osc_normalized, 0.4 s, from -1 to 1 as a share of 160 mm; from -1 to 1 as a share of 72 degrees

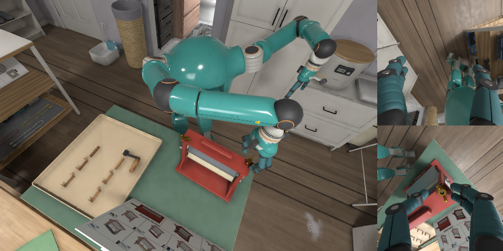R 536 9 240, 0 -1 -100, 99 10 -1, 43, tips 0 -32 145, 12 28 146, -12 29 146. L 240 420 182, 0 0 -100, 42 -91 0, 126, tips 0 75 145, 12 -74 147, -12 -74 147. Base. Camera 727 -286 782, -55 19 -81, 26 96 5

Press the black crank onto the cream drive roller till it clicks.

[-0.003, -0.011, 0.097, 0.002, -0.007, 0.000, 0.34, 0.000, 0.000, 0.000, 0.000, 0.000, 0.000, 0.000, 0.000, 0.000, 0.000, 0.000, 0.000, 0.000, 0.000, 0.000, -1.00, 0.000, 0.000, 0.000, 0.000, 0.000, 0.000, 0.000, 0.000, 0.000, 0.000, 0.000, 0.000]
